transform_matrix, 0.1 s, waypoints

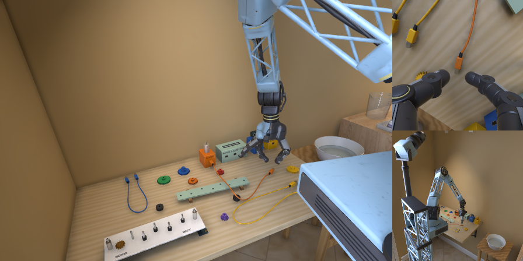R 554 102 73, -5 -7 -100, 62 78 -8, 23, tips 0 -24 176, 30 124 157, 0 22 178, -30 124 157. Camera -198 491 610, 90 -9 -43, -14 -99 -7
matrix: -0.784 0.619 -0.047 0.554 0.621 0.781 -0.068 0.102 -0.006 -0.083 -0.997 0.073; gripper: 0.023; thumb: 0.000 -0.024 0.176; index: 0.030 0.124 0.157; middle: 0.000 0.022 0.178; ring: -0.030 0.124 0.157

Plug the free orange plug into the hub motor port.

matrix: -0.784 0.611 -0.115 0.559 0.621 0.770 -0.145 0.122 0.000 -0.185 -0.983 0.040; gripper: 0.013; thumb: 0.000 -0.020 0.176; index: 0.030 0.124 0.158; middle: 0.000 0.016 0.177; ring: -0.030 0.124 0.158
